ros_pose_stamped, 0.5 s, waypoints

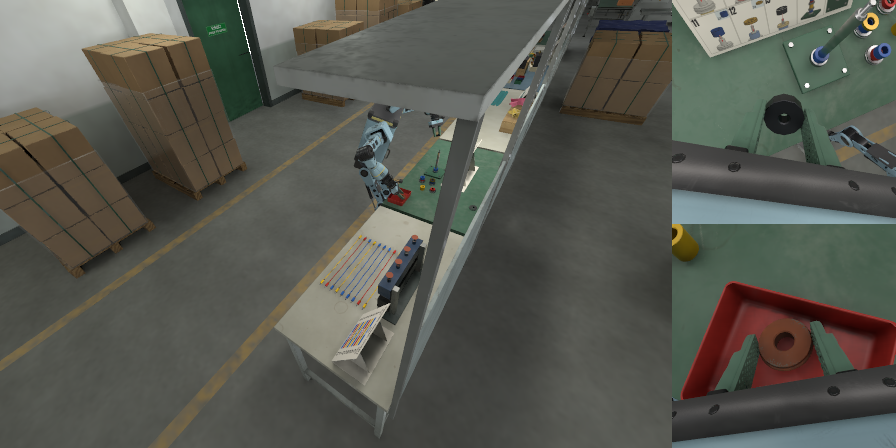R 279 -457 852, 63 14 -76, 22 -98 0, 56. L 461 156 1084, 31 -38 -87, -77 -64 0, 38. Base. Camera 442 -2267 2272, -28 67 -69, 94 32 -7
right_pose: {position: {x: 0.2788, y: -0.4569, z: 0.8520}, orientation: {x: -0.933, y: -0.104, z: -0.341, w: 0.038}}
right_gripper: {position: 0.0556}
left_pose: {position: {x: 0.4606, y: 0.1556, z: 1.0838}, orientation: {x: 0.876, y: -0.412, z: 0.225, w: 0.109}}
left_gripper: {position: 0.0384}
base: {forward: 0.0000, left: 0.0000, turn_left: 0.000}

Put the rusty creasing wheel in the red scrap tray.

right_pose: {position: {x: 0.2783, y: -0.4563, z: 0.8464}, orientation: {x: -0.933, y: -0.104, z: -0.342, w: 0.038}}
right_gripper: {position: 0.0456}
left_pose: {position: {x: 0.4605, y: 0.1557, z: 1.0842}, orientation: {x: 0.876, y: -0.412, z: 0.226, w: 0.109}}
left_gripper: {position: 0.0325}
